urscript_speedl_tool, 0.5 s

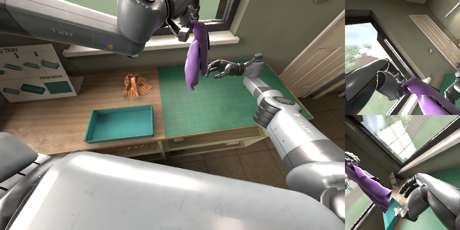R 200 392 463, -78 8 -62, -62 0 79, 36, tips 17 20 123, 26 73 124, 6 73 124, -15 73 121. L 66 167 444, 38 74 55, -42 67 -61, 0, tips 16 -33 124, 24 -49 125, 6 -49 125, -13 -48 121. Base. Head 10 60. Camera 1419, 0 87 50, 100 0 0

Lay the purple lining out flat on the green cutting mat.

speedl(in_tool([0.000, 0.000, 0.000, 0.00, 0.00, 0.00]), a=5) # right
rq_move(157) # right
set_thumb([0.000, 0.000, 0.000]) # right
set_index([0.000, 0.000, 0.000]) # right
set_middle([0.000, 0.000, 0.000]) # right
set_ring([0.000, 0.000, 0.000]) # right
speedl(in_tool([0.000, 0.000, 0.000, 0.00, 0.00, 0.00]), a=5) # left
rq_move(255) # left
set_thumb([0.000, 0.000, 0.000]) # left
set_index([0.000, 0.000, 0.000]) # left
set_middle([0.000, 0.000, 0.000]) # left
set_ring([0.000, 0.000, 0.000]) # left
set_base([0.000, 0.000, 0.000])
set_head([0.00, 0.00])
